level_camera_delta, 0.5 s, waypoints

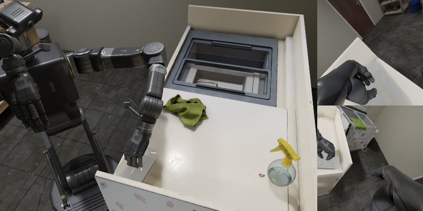R -410 597 588, 0 100 0, 45 0 -89, 96, tips 15 -12 123, 21 106 124, 4 106 125, -13 107 122, -28 104 102. L -133 845 570, 0 100 0, 57 0 82, 14, tips 15 -32 124, 21 -61 125, 4 -61 126, -12 -62 122, -28 -64 110. Camera 919, -4 70 71, 100 5 0

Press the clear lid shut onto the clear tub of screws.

R500500500500500500500 L500510500500500500488t500494500i500506500m500507500r500509499l500509500
